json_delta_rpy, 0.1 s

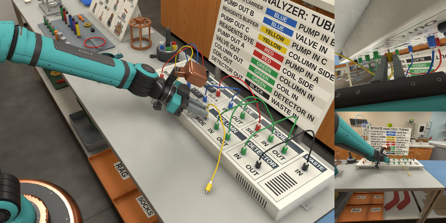R 696 -308 94, 62 -63 -46, 72 70 0, 14. Camera 105 -848 769, 48 59 -65, 78 -63 0

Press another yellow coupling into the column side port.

{"arm": {"position": {"x": 0.0, "y": 0.1, "z": -2.1}, "grip": 0.00}}
